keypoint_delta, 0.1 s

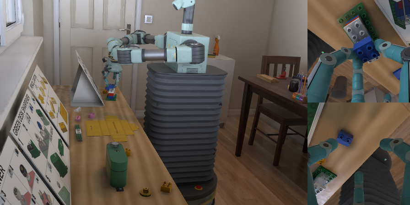R -251 521 2227, 1 100 0, 94 -1 34, 76, tips 0 -46 147, 40 23 147, -40 23 147. L -215 515 2020, -2 100 0, -100 -2 -2, 19, tips 0 35 147, 5 -6 146, -6 -6 146. Base. Camera 598, 2 29 96, 100 -7 0

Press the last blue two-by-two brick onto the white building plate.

R500500500496500498504500501t500500501i500500500m500500500 L502503501514501501485501500t500484495i486511490m513510491 B500500500
